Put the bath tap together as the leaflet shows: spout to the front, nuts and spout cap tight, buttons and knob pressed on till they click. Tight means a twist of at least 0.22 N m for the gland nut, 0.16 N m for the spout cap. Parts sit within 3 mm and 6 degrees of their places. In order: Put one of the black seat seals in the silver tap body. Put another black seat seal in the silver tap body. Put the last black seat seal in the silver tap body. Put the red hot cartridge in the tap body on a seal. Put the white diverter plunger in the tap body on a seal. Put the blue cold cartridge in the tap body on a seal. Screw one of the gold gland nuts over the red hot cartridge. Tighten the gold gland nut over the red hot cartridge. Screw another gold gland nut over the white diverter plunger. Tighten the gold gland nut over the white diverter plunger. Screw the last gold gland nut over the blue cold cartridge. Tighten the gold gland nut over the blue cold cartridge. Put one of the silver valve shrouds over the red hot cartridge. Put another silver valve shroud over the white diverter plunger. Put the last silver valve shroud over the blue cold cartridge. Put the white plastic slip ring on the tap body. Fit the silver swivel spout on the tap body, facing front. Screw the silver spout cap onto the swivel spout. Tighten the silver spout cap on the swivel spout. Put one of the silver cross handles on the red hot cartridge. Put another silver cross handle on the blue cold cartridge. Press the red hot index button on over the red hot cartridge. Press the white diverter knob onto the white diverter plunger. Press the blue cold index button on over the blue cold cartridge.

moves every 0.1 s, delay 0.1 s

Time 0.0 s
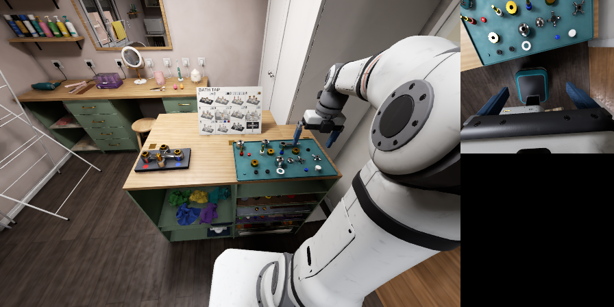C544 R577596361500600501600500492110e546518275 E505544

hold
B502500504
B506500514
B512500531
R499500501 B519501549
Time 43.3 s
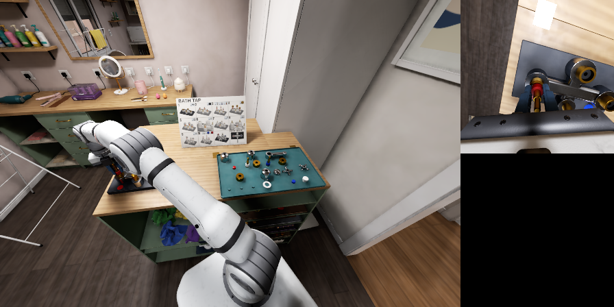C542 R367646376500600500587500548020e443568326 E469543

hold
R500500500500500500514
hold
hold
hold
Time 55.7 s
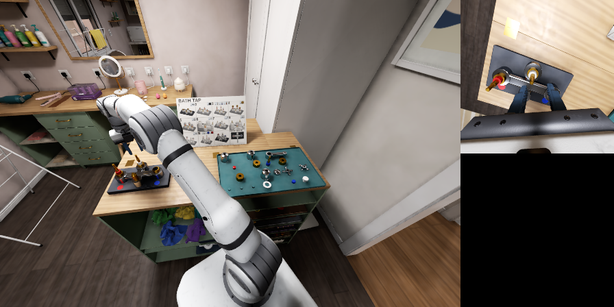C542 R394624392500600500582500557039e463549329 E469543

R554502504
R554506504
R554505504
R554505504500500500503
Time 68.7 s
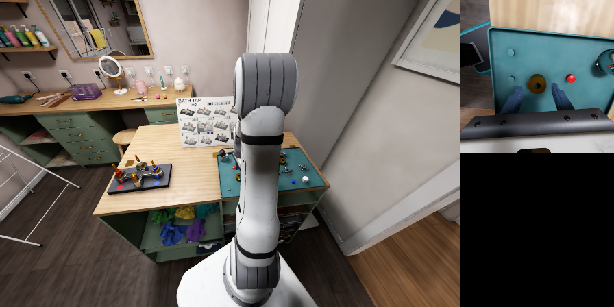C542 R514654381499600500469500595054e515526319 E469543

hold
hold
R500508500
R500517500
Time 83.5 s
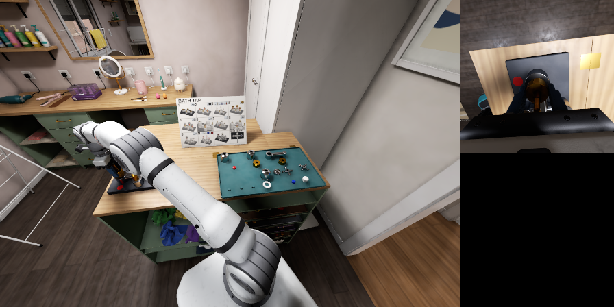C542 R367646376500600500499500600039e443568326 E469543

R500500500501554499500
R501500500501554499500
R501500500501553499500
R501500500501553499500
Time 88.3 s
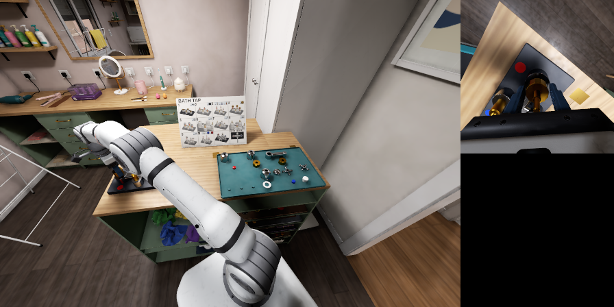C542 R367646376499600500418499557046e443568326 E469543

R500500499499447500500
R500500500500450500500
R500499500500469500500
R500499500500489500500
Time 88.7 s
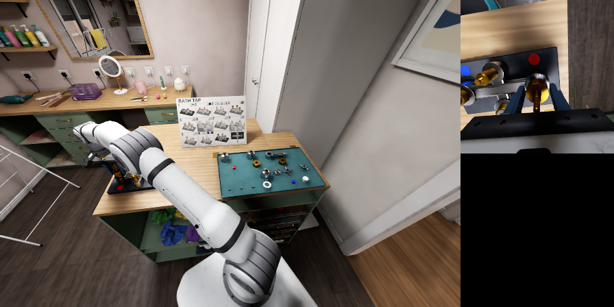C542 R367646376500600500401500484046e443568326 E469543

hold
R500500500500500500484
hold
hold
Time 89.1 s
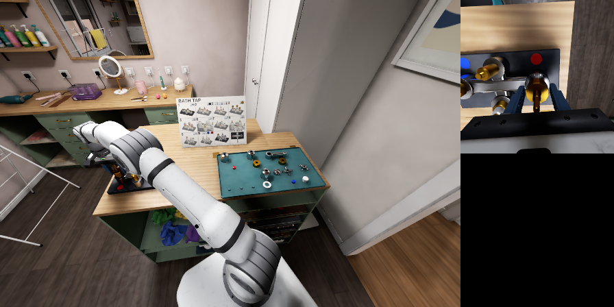C542 R367646376500600500402500482045e443568326 E469543

hold
hold
hold
R500500500500504500500
R500500500500522500500
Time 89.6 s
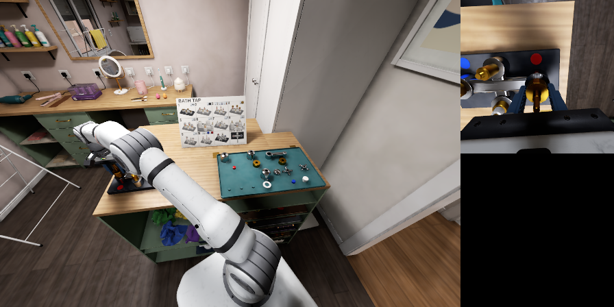C542 R367646376500600500401500483039e443568326 E469543

R500500500501542500500
R500500500501552500500
R500500500501554500500
R500500500501554500500
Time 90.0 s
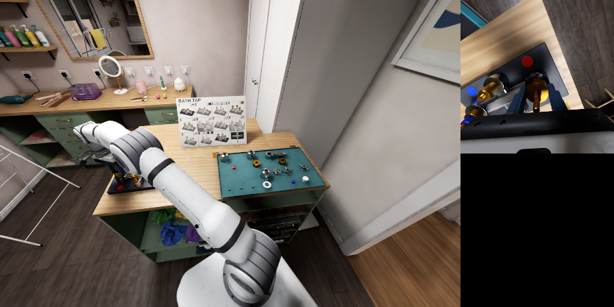C542 R367646376500600500410500544039e443568326 E469543

R500500500501553499500
R500500500501553499500
R500500500501554499500
R500500500501554499500
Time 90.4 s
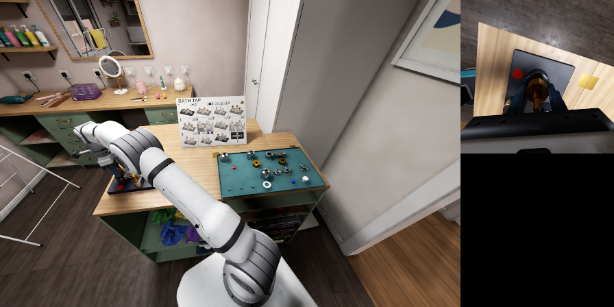C542 R367646376500600500460500591039e443568326 E469543

R500500500501553500500
R500500500501553500500
R500500500501554500500
R500500500501554499500
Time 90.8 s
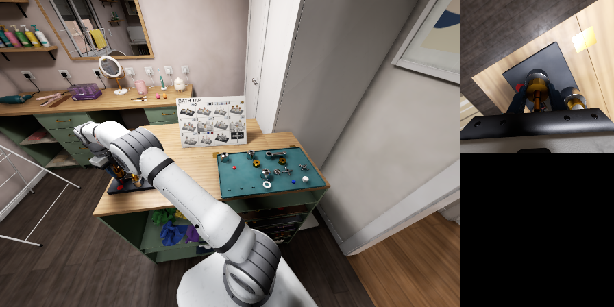C542 R367646376500600500547501588039e443568326 E469543

R500500500501553499500
R500500500501553499500
R500500500501554499500
R500500500501554499500
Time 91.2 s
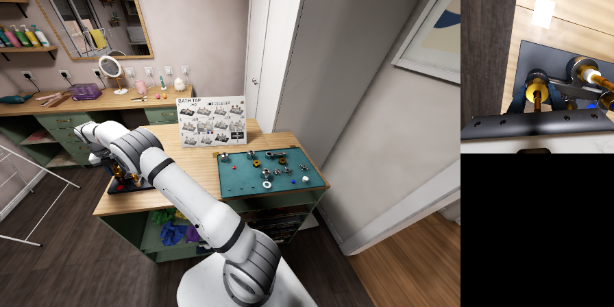C542 R366646376499600499596501527039e443568326 E469543

R500500500501553498500
R501500500501553498500
R501500500501554498500
R501500500500554498500
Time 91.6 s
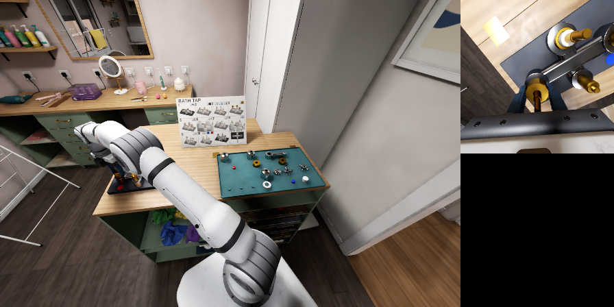C542 R367646376499600500586501449039e443567326 E469543

R501500500500553498500
R501500500500553498500
R501500500500554499500
R501500500500554499500
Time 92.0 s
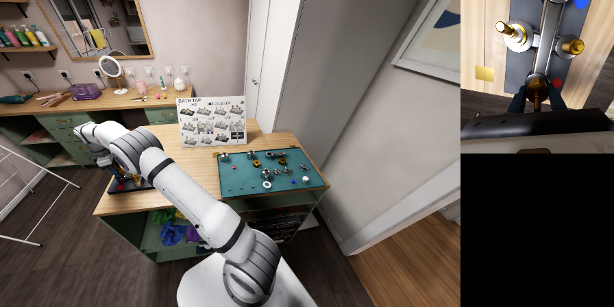C542 R367646376499600500523500403039e443568326 E469543

R501500500500550499500
R501500500500531499500
R501500500500511499500
hold
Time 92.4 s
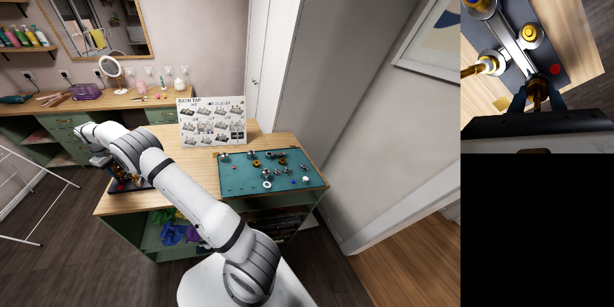C542 R367646376499600500466500406039e443568326 E469543

hold
R501500500500500499514
R501500500500500499507
hold
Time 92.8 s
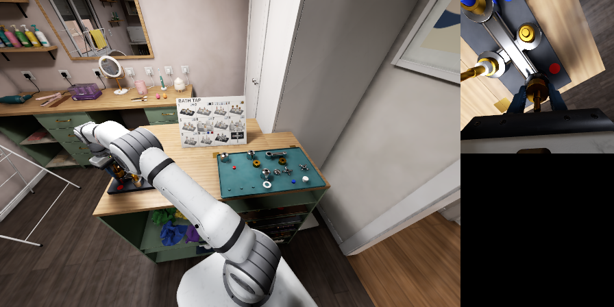C542 R367646376500600500465500406045e443568326 E469543

hold
R500499499500496500500
R500499499500477500500
R500499500499458500500
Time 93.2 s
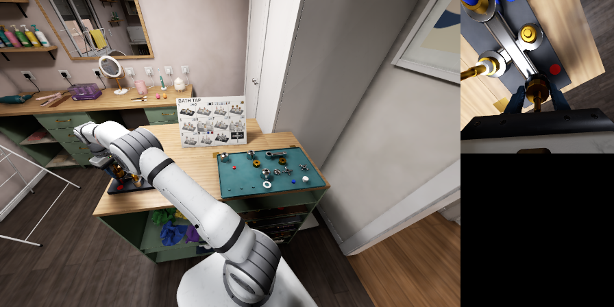C542 R367646376500600500479500402046e443568326 E469543

R500500500499449500500
R500500500500447501500
R500499500500446501500
R500499500499446500500
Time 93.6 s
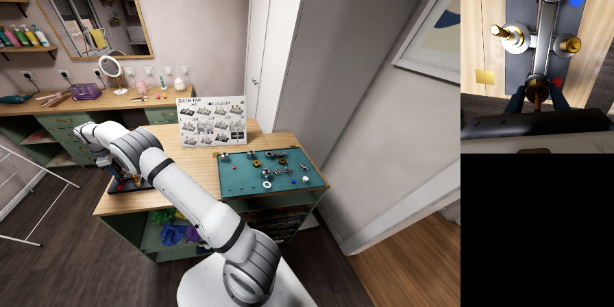C542 R367646376500600500555500416046e443568326 E469543

R500500500499447500500
R500500500500447500500
R500499500500447500500
R500500499499446500500
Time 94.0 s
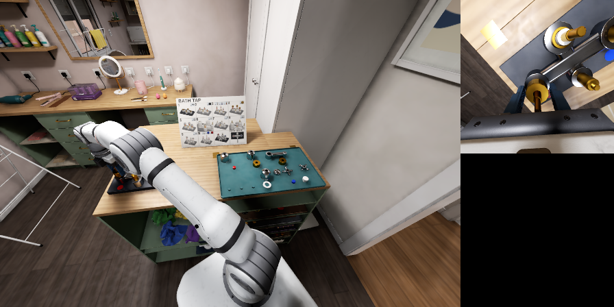C542 R367646376500600500598500481046e443568326 E469543

R500501500499446500500
R501500500500447500500
R500499500500447500500
R500499500499447500500
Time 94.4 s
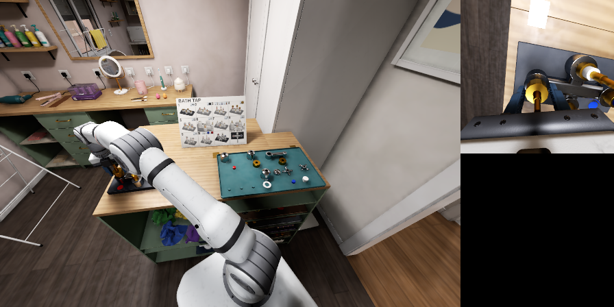C542 R367646376500600500587500549046e443568326 E469543

R500500500499447500500
R500500500500446500500
R500499499500446500500
R500499499499447500500
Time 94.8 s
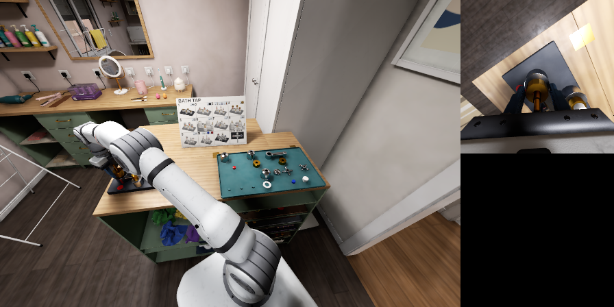C542 R367646376500600500514500599046e443568326 E469543

R500500500499447500500
R500500500500447500500
R500500500500446501500
R501500500499446501500
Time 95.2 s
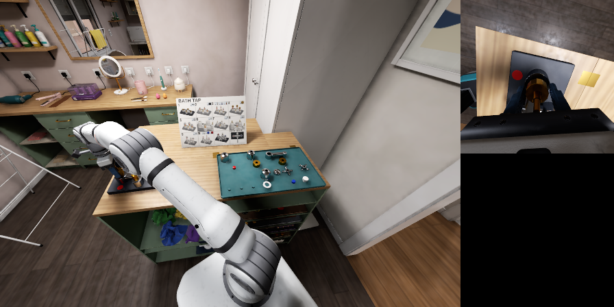C542 R366646376500600500439500579046e443568326 E469543

R501500500499447500500
R500500500500447500500
R500499500500447500500
R500499500500450500500
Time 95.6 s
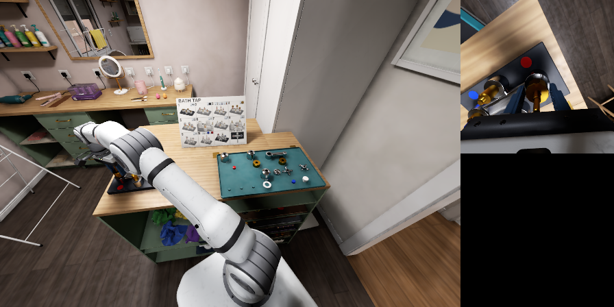C542 R367646376500600500402500520046e443568326 E469543

R500500500500469500500
R500500499500489500500
hold
R500499500500500500484
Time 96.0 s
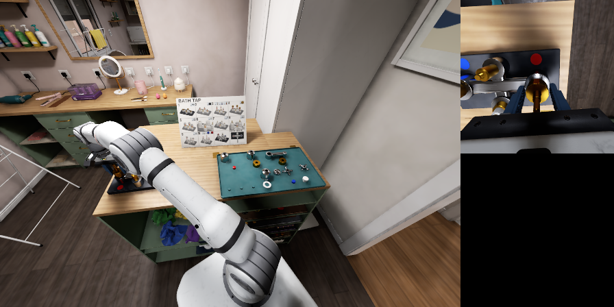C542 R367646376500600500402500483046e443568326 E469543

hold
hold
hold
R500500500500504500500
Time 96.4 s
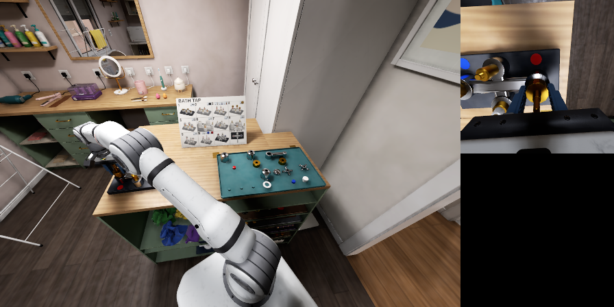C542 R367646376500600500402500483039e443568326 E469543

R500500500500521500500
R500500500500539500500
R500500500500547500500
R500500500501548500500
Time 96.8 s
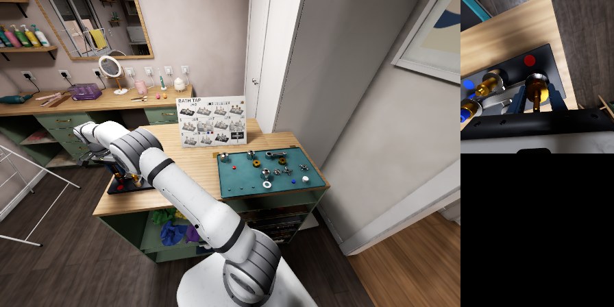C542 R367646376500600500405500531039e443568326 E469543

R500500500501549500500
R500500500501549500500
R500500500501549500500
R501500500501549499500
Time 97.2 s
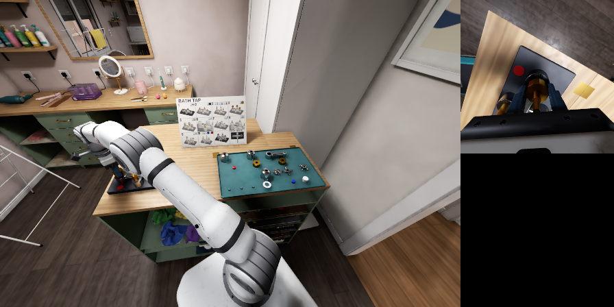C542 R367646376500600500450500587039e443568326 E469543

R501500500501549499500
R501500500501549500500
R501500500501548500500
R501500500501548499500
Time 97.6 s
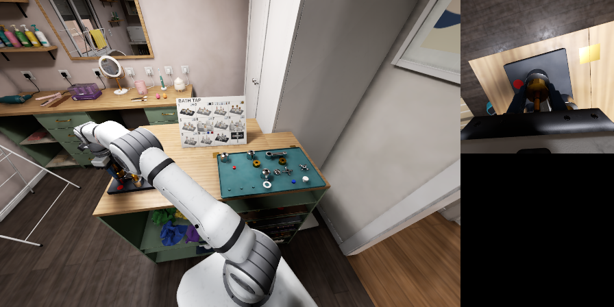C542 R367646376500600500512500599039e443568326 E469543

R501500500501549499500
R501500500501549499500
R501500500501549499500
R501500500501546499500
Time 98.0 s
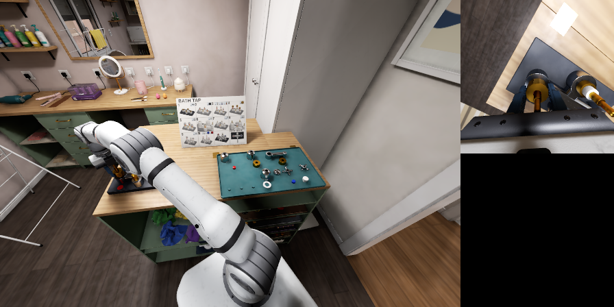C542 R367646376499600499575501566039e443568326 E469543

R501500500501529499500
hold
hold
hold
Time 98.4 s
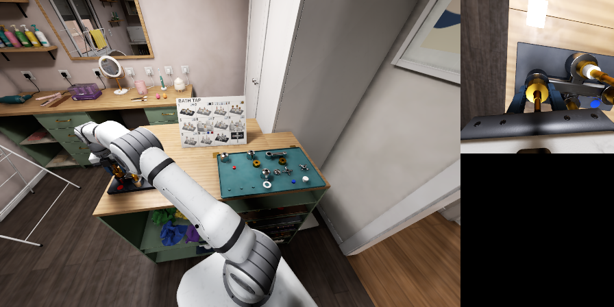C542 R367646376499600500593501537039e443568326 E469543

R501500500501502499514
R501500500501501499513
R500500500500501499500
hold
hold
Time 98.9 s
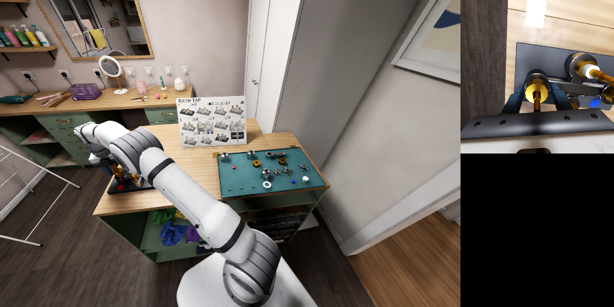C542 R367647376500600500593500536052e443568326 E469543

hold
hold
hold
R500485500
R500469500
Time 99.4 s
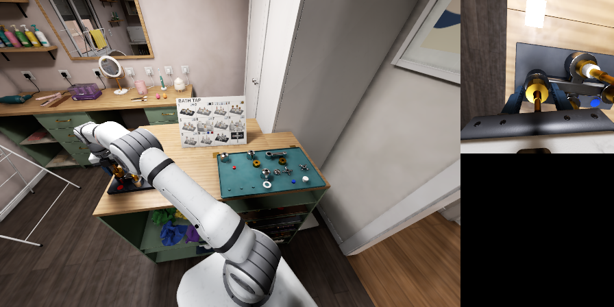C542 R367646376500600500593500536052e443568326 E469543

R501456500
R504451500500498500504
R517457503500493500500
R531469505500488500500
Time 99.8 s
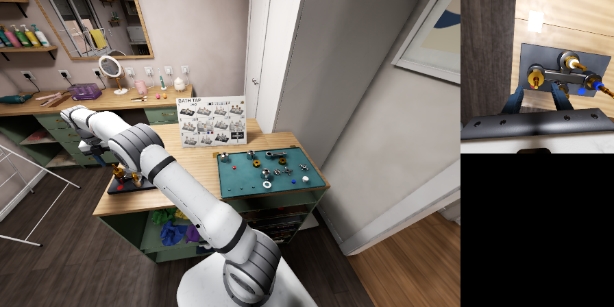C542 R370625376500600500592500540053e447561325 E469543

R542485507500484500500
R545499507500482500500
R546506507499481500500
R546507507499481500500
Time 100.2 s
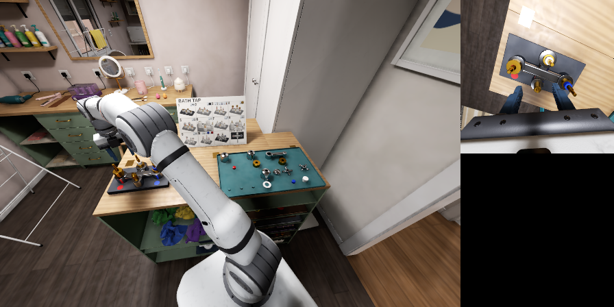C542 R386623379500600500580500560056e457550323 E469543

R547507508500482499500
R546507508500482499503
R546507507500481500500
R546507507500481500500
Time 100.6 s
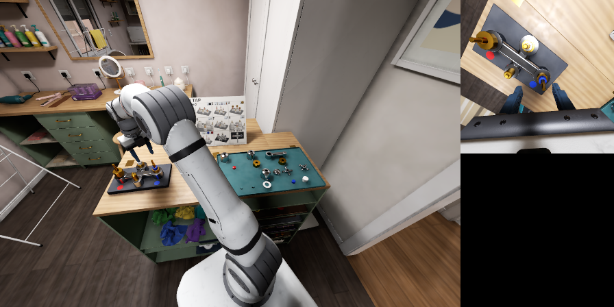C542 R409626383500600500557500582056e472538321 E469543

R546506507500482500500
R546507508500482499503
R546507508500481499494
R546507507500481500500
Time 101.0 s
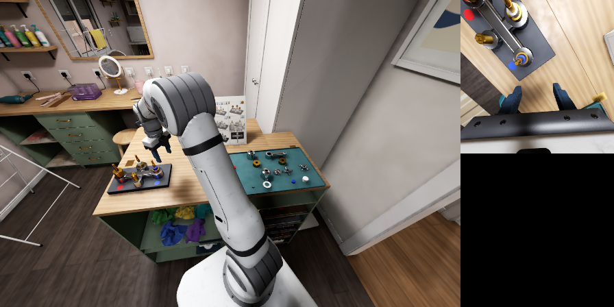C542 R429630386500600500532500595053e482533320 E469543

R546507507500482500500
R546507507500482500500
R546507508500481500500
R546506508500481499500
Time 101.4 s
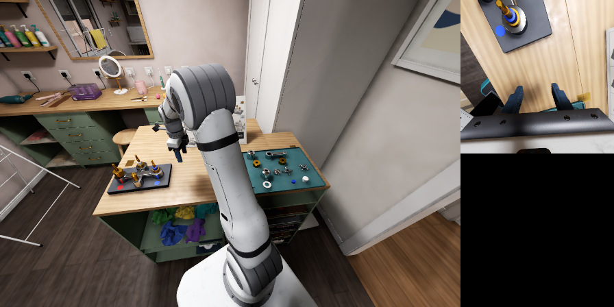C542 R449633389499600500505500600053e492529320 E469543

R546506507500481499500
R545507507500481500500
R546507507500482500500
R546507508500482500500
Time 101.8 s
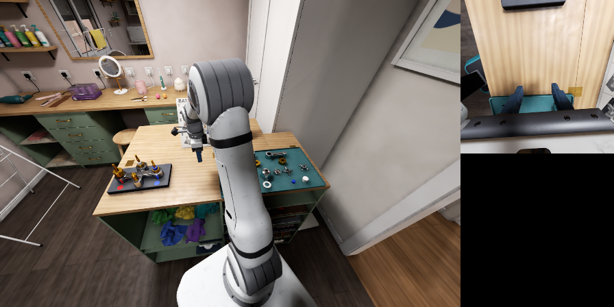C542 R469636393499600500476500597053e499528320 E469543

R545507508500481499500
R545507508500481499500
R546507507500481500500
R546508507500482500500
